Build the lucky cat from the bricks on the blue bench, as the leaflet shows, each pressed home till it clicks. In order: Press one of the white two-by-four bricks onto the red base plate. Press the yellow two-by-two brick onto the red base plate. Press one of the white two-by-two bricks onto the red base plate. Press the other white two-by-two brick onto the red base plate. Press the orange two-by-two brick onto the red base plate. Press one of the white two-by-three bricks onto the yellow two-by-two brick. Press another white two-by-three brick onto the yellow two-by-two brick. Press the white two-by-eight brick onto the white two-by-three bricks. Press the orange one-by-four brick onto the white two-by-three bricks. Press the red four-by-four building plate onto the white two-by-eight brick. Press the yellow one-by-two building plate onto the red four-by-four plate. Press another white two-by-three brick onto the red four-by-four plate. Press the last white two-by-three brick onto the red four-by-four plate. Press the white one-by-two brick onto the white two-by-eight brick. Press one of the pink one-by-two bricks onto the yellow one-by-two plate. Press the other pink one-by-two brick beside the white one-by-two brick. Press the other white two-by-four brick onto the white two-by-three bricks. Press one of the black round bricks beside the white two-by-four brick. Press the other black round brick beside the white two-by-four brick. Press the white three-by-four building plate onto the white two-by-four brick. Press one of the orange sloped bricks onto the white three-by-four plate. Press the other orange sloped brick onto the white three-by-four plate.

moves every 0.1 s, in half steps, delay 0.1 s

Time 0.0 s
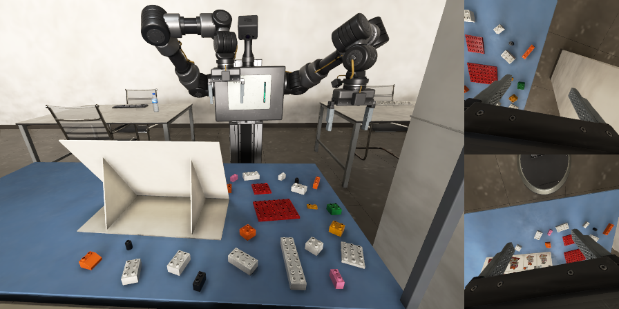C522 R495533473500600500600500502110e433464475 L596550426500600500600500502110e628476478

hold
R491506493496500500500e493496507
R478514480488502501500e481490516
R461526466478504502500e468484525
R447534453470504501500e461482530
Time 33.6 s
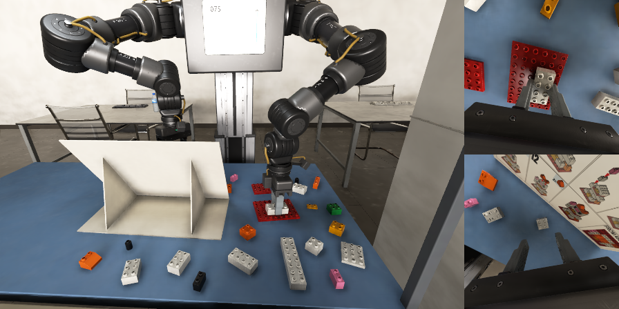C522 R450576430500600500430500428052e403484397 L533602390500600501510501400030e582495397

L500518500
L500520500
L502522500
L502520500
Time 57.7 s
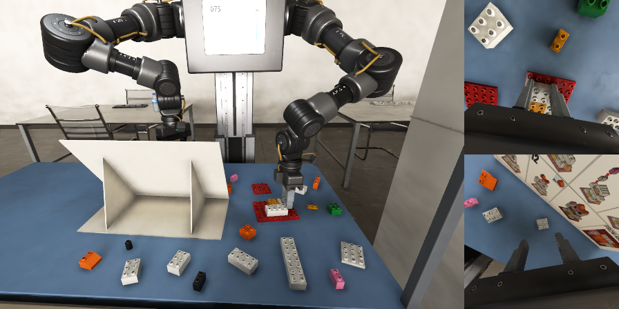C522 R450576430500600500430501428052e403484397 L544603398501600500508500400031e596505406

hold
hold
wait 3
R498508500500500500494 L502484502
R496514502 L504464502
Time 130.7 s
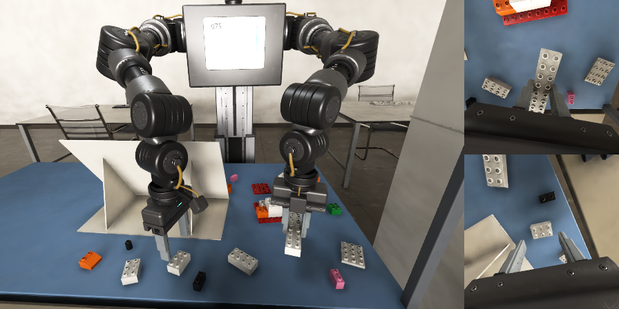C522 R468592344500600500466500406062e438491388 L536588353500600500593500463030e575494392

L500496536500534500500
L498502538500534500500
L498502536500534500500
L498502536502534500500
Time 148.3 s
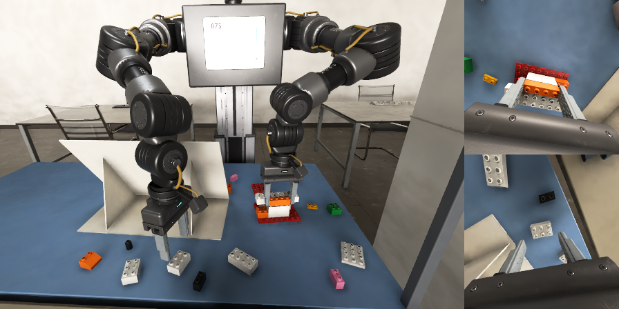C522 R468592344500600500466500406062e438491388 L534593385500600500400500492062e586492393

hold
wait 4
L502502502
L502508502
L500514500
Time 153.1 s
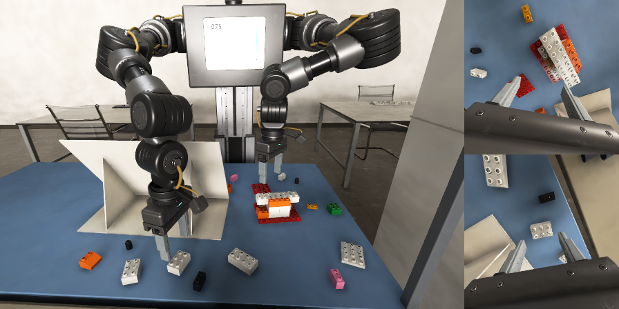C522 R468592344500600500466500406062e438491388 L530582407500600499440499420078e582487391

L495500527502468500500
L495500527500468500500
L495500529500468500500e478496498
L495500529500466498500e473484495
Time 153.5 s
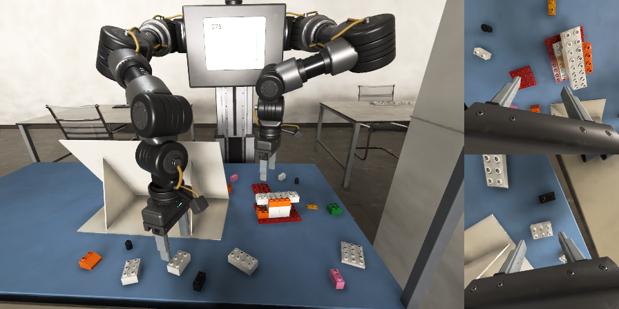C522 R468592344500600500466500406062e438491388 L529582412500600500458500409078e580488391

L497500526500466498500e476490496
L495500527500468500500e482502500
L495502529500468500500e484510500
L495500527500468500500e482510500
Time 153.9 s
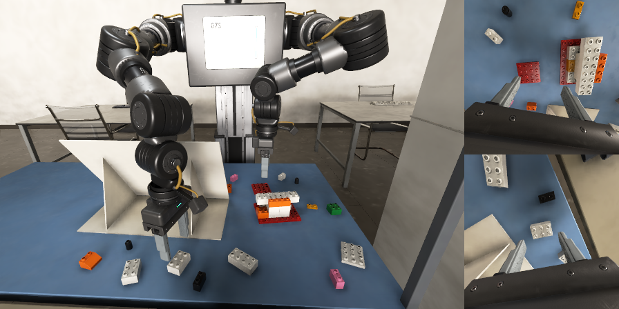C522 R468592344500600500466500406062e439491388 L528582418500600500485500401078e574487391

L495506529500468500500e482514502
L493528527500474500500e484534506
L494552525500482500500e487554511
L498556518500490500500e493552513
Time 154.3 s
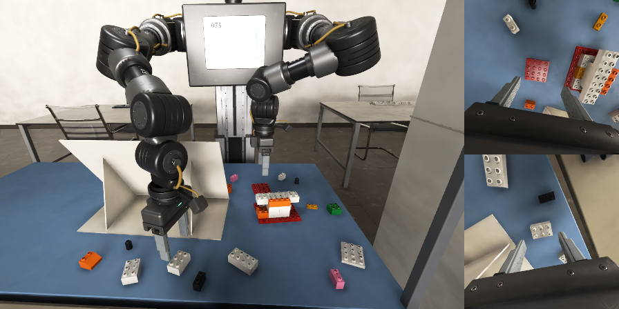C522 R468592344500600500466500406062e438491388 L526586424500600500506500400078e571495392

L499544512500496500500
L499524506500498500500
L500508504
hold
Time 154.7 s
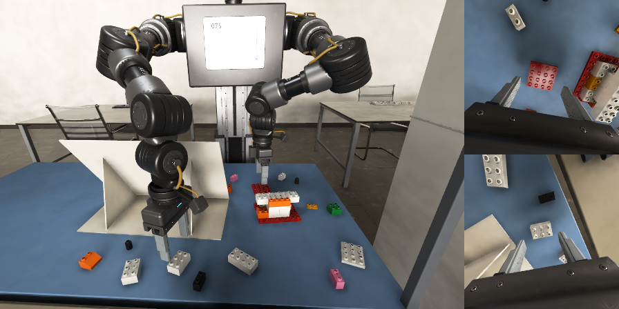C522 R468592344500600500466500406062e438491388 L526594426501600500509500400078e570500393

hold
L500508500
L500518498
L500526498
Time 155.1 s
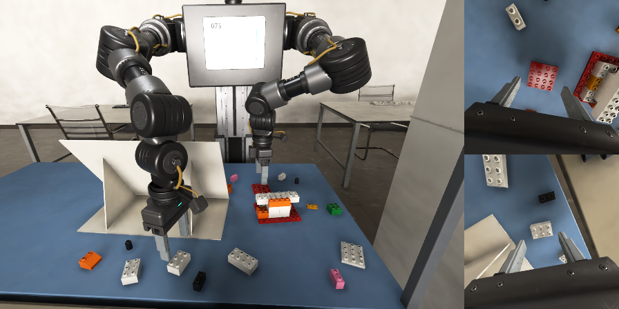C522 R468592344500600500466500406062e438491388 L526595426501600500509500400078e570500394

L498530498500500502500
L498534498
L500532500
L500526500
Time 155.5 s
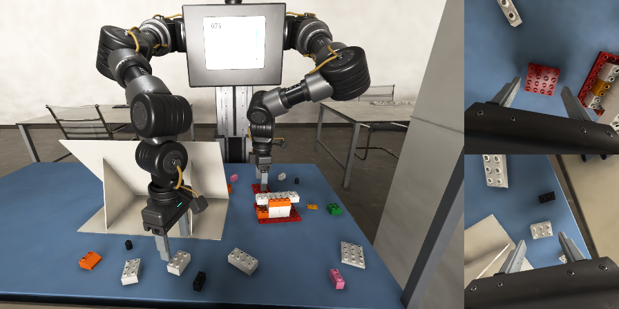C522 R468592344500600500466500406062e438491388 L526601426500600500509500400078e572505395

L500518500
L500510498
hold
hold
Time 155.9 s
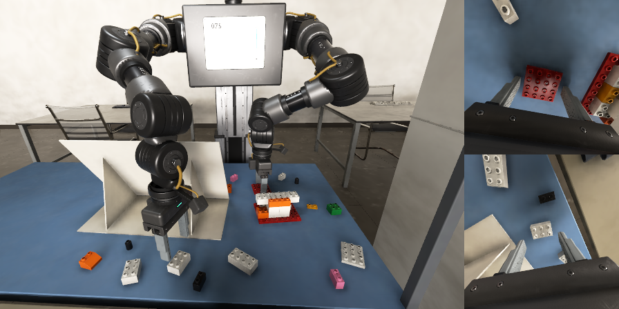C522 R468592344500600500466500406062e438491388 L526605426500600500509500400078e573508397

hold
L500500502
L500504502
L500506502
L500506502502498500500
L500504502
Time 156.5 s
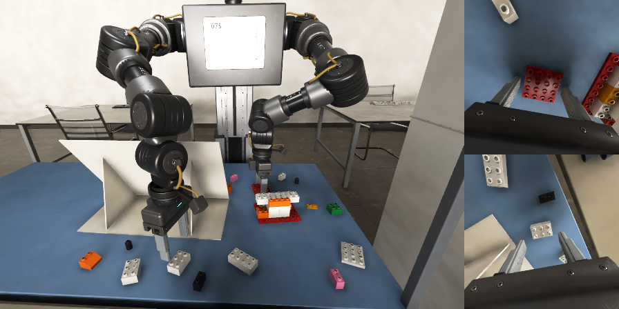C522 R468592344500600500466500406062e438491388 L526606426500600500509500400078e573509397

L500502500500500500500
hold
hold
L502504500500500500460
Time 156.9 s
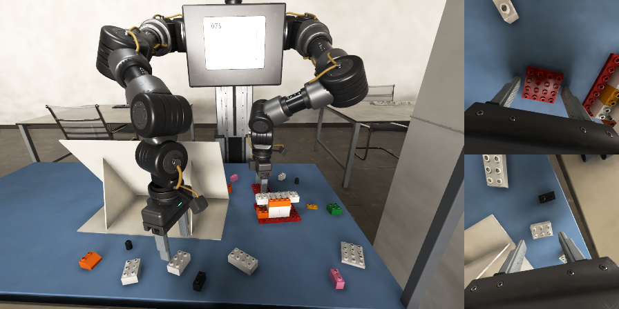C522 R468592344500600500466500406062e438491388 L526606426500600500510500400078e573509397

L502506500500500500460
L502506500502500500460
L500506502502500500460
L500506502500500500490
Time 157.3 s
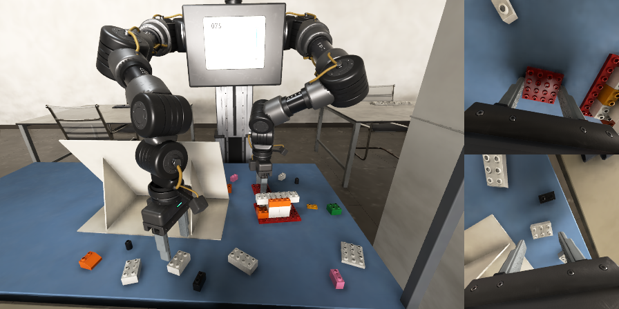C522 R468592344500600500466500406062e438491388 L526606425500600500510500401063e573509397

L500506504500500500490
L500506504502500500490
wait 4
L500486502
L500462500
L500438484500500500500e498446478
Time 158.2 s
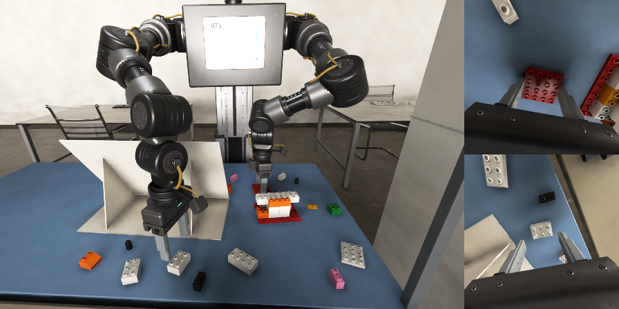C522 R468592344500600500466500406062e438491388 L526604426500600501510501401063e573507396

L505428467e506430475
L509434451
L514446440
L519466428
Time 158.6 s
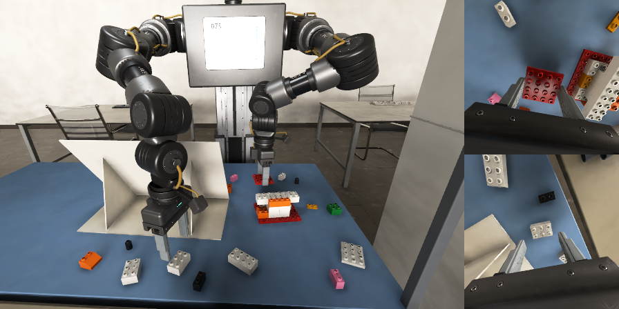C522 R468592344500600500465500406062e438491388 L527592420500600500510500400063e575496392

L522484417
L524494413
L522498415e530478501
L517504430498502500500e518484500
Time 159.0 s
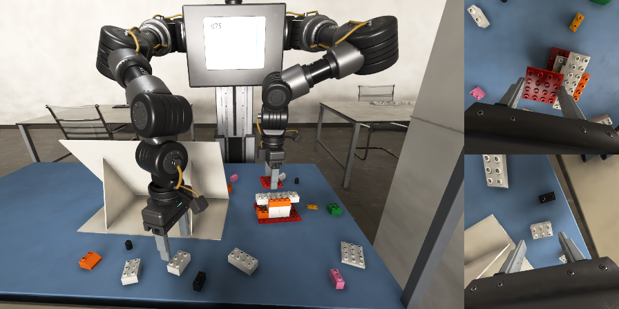C522 R468592344500600500466500406062e438491388 L531587403500600501510501400063e584489392

L512508455498504500500
L508506477
hold
hold
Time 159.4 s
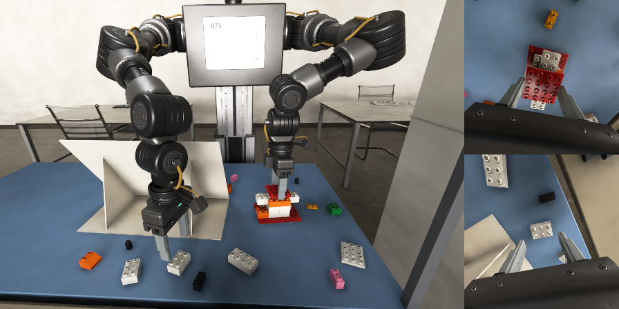C522 R468592344500600500466500406062e438491388 L534588392500600501508501400063e586487392

hold
hold
hold
L498502498
L496504496
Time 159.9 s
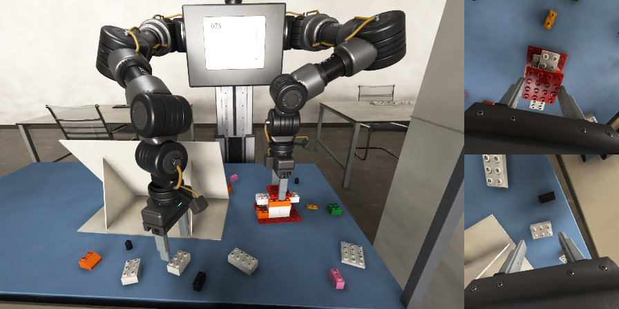C522 R468592344500600500466500406062e438491388 L534588392500600500508500400063e586487392

hold
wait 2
L498500500
L498502500
L498504500
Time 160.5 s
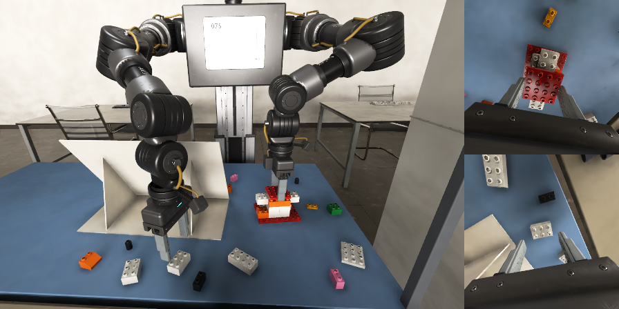C522 R468592344500600500466500406062e438491388 L534589392500600500508500400063e585487392

L498506500
hold
L500502500
hold
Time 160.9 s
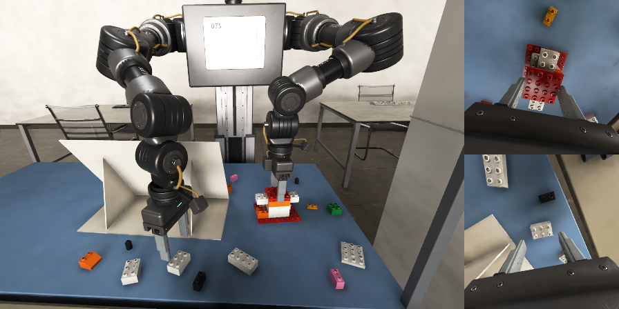C522 R468592344500600500466500406062e438491388 L534589392500600500508500400063e585488392

hold
L500504500
L500510500
L500516500
L500520500
L500524500
L500526500
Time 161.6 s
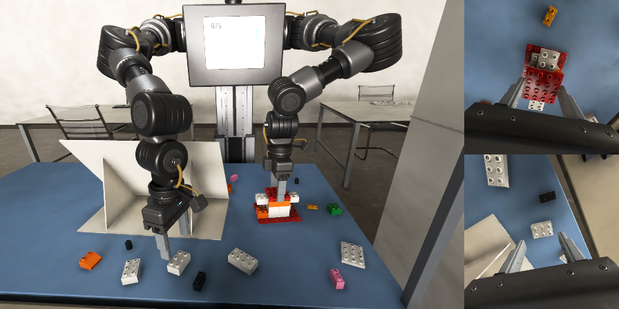C522 R468591345500600500466500406062e438491388 L533589392500600499508499400063e585488392

hold
hold
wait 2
L500524500
L500528500
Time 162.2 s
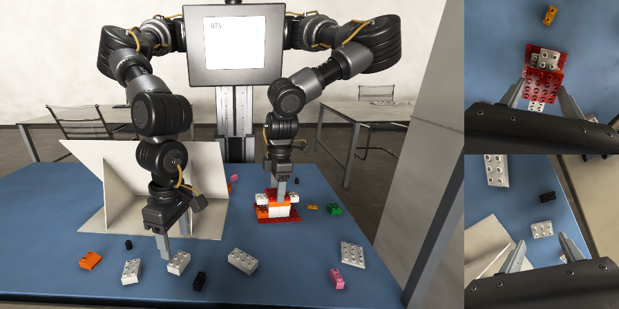C522 R468591345500600500466500406062e438491388 L533590392500600499508499400063e585489392

hold
L500530500
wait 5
L500532500
hold
hold
hold
L500530500504500502500
hold
L500530500506500501500
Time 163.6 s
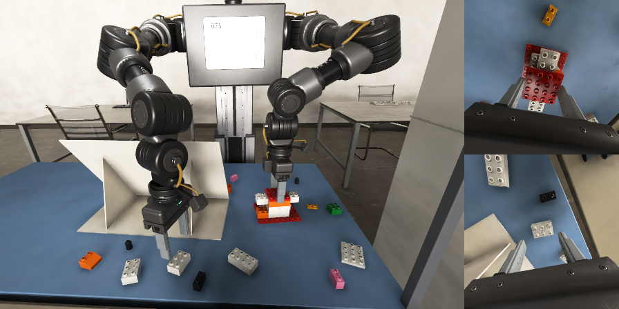C522 R468591345500600499466500406062e438491388 L533590392500600499508499400063e585489392

hold
L500532500
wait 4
L500508498504500500500
L500514500
L500512500506500501500
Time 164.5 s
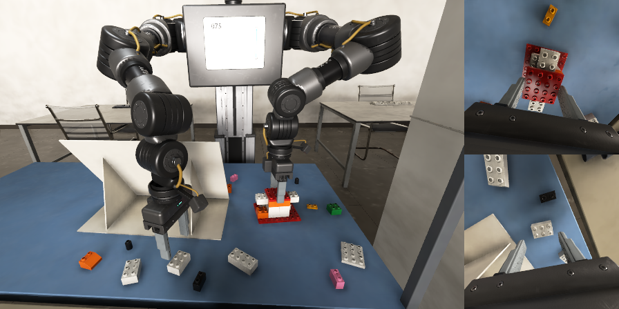C522 R468592344500600500466500406062e438491388 L533590391500600500508500400063e585489392

L502508502
L502504502
L502502502
hold
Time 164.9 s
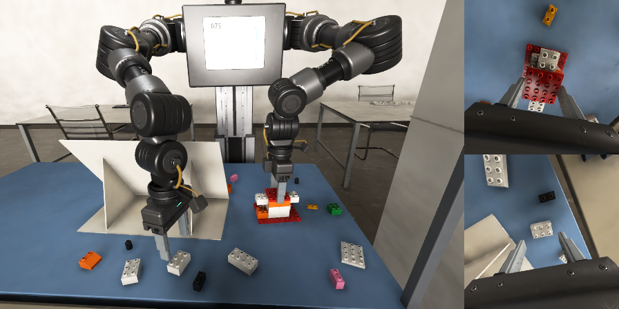C522 R468592344500600500465500406062e438491388 L533590391500600501508501400063e585489392

L500500502502500500500
L500500502
hold
hold
hold
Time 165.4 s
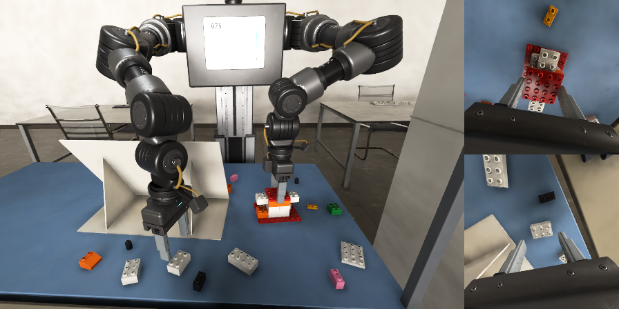C522 R468592344500600500466500406062e438491388 L534590391500600502508502400063e585489392

hold
L500504500
L500512502498500500500
L500516502
L500518500500500500500
L502516500
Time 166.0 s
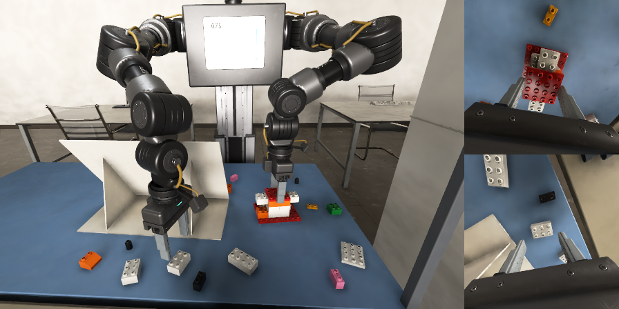C522 R468591344500600500466500406062e438491388 L533590392500600500508500400063e585489392

hold
hold
hold
L502502498
hold
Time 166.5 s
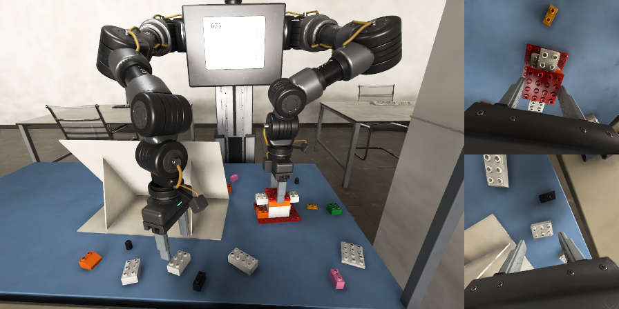C522 R468591344500600500466500406062e438491388 L533590392500600500508500400063e586489392

L500502498
hold
hold
L500500500
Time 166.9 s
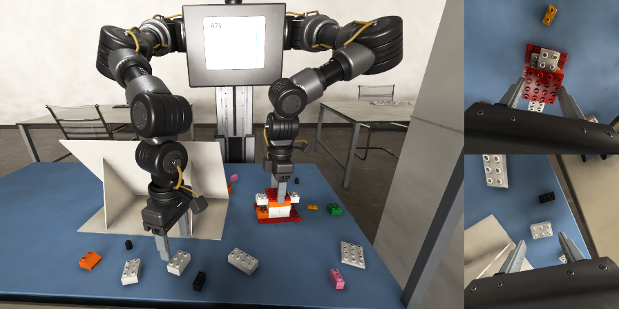C522 R468592344500600500466500406062e438491388 L534590391500600500508500400063e586489392

hold
hold
hold
L500500500500500500514
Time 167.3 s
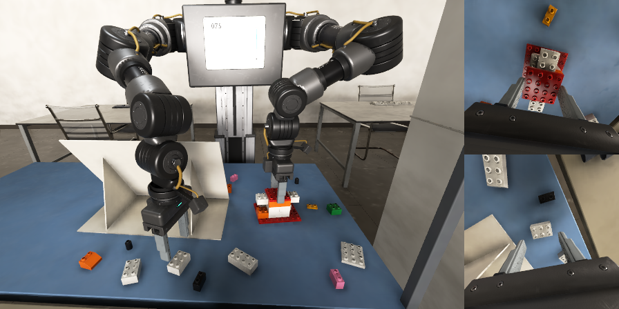C522 R468592344500600500466500406062e438491388 L534590391500600501508501400063e586489392

L500500500500500500513
hold
hold
hold
hold
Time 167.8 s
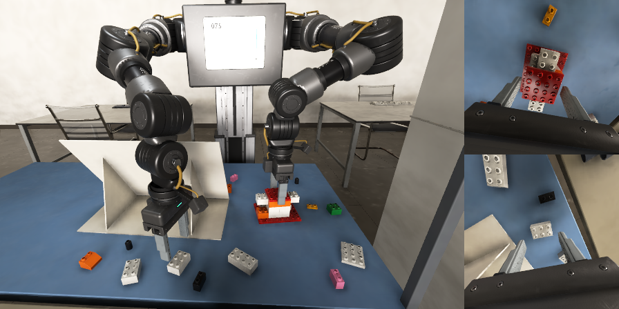C522 R468592344500600500466500406062e438491388 L534590391500600501508501400076e586489392

L500490502
L504482504
L520474504500506500500
L541474506500512500500
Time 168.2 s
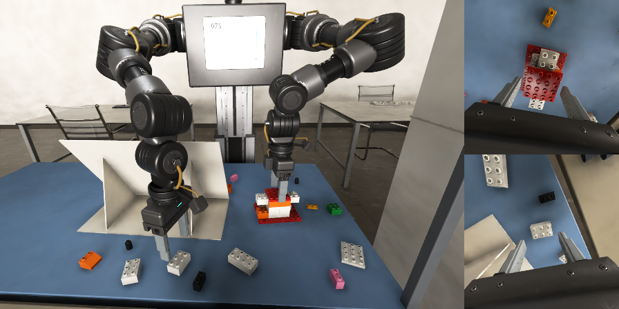C522 R468592344500600500466500406062e438491388 L534588392500600501508501400076e586488392

L561484510500516500500
L576498513500520500500
L580508514498522500500
L580516512498520500500e569496525
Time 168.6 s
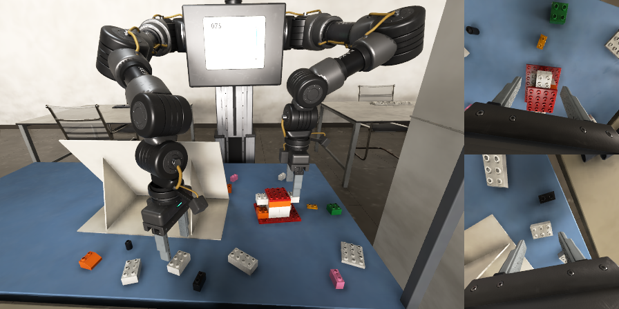C522 R468592344500600500466500406062e438491388 L550586394500600500492500400076e602484396

L567532511500516500500
L559546510500514498500
L543544510500510498500
L529530505500506500500
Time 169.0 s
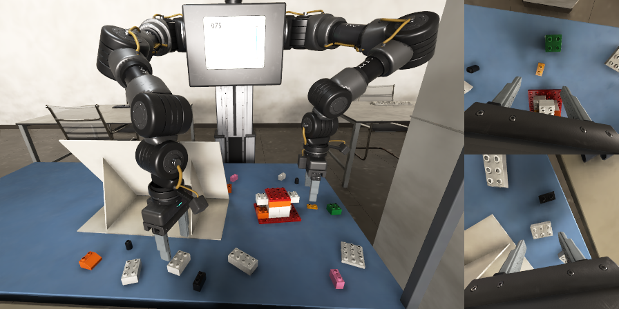C522 R468592344500600500466500406062e438491388 L562593396500600500483500401076e610487400

L515516505
hold
hold
hold
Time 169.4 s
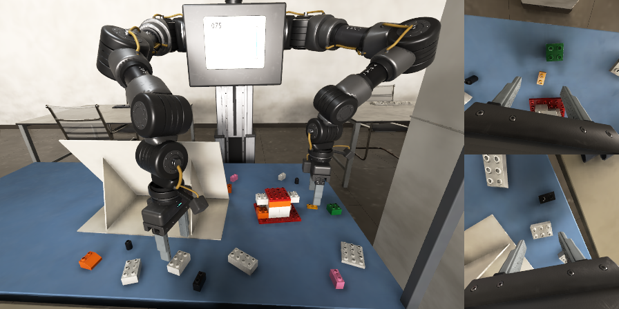C522 R468592344500600500466500406062e438491388 L564596397500600500481500402076e613489402

L498504498500500500460
L498512500500500500460
L498518502500500500460
L498522502500498500460
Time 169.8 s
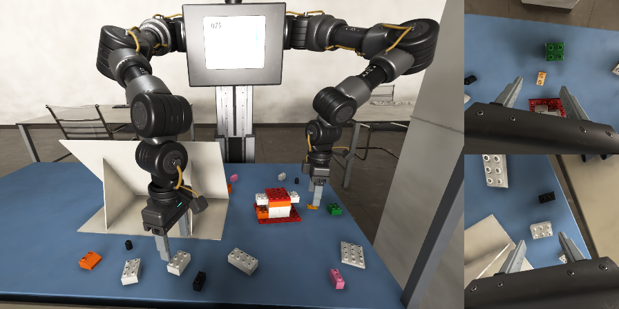C522 R468592344500600500466500406062e438491388 L564598397500600500481500402057e612491402

L498524500500498500468
L498522500
L500518500
L500512500
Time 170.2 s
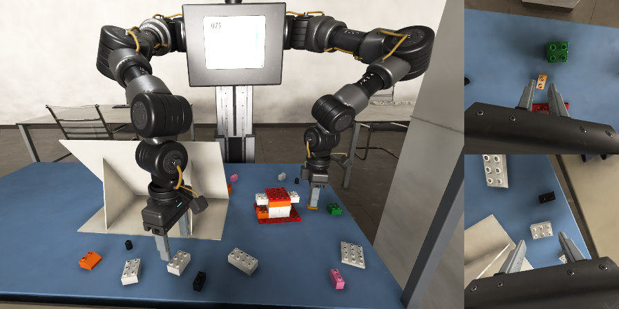C522 R468592344500600500466500406062e438491388 L564602397500600500482500402025e611494402

hold
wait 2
L500502500500500500488
L502502502
L502504502
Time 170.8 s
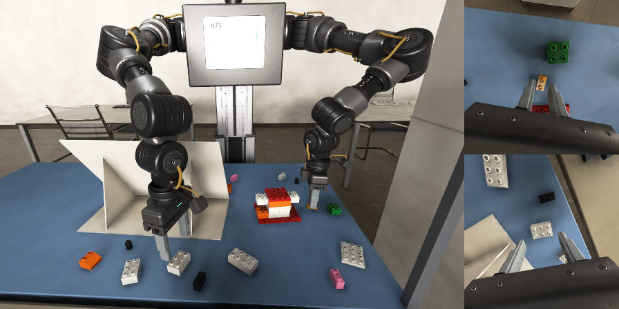C522 R468592344500600500466500406062e438491388 L564603397500600500482500402025e611495403

hold
L500504500
hold
L500504502
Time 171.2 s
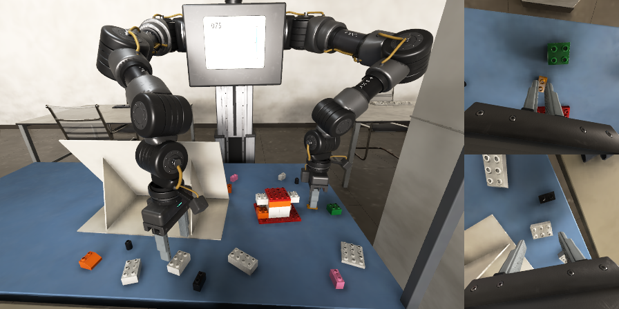C522 R468592344500600500466500406062e438491388 L564604397500600500482500402013e611495403

L498504500
L500504500
L500502500
hold
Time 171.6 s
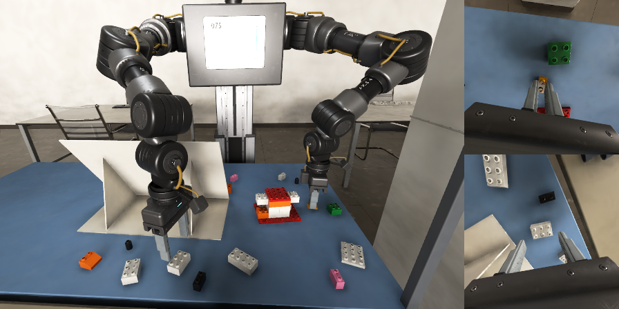C522 R468592344500600500466500406062e438491388 L564605397500600500482500402013e611496403

hold
L500502502500500500496
hold
L500502502500500500496
L500502500500500500497
hold
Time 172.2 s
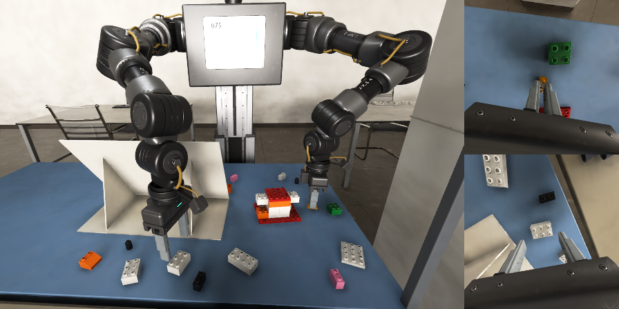C522 R468592344500600500466500406062e438491388 L564605397500600500482500402009e611496403

hold
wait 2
L500486500
L498468500
L492448501500498500500e501462490
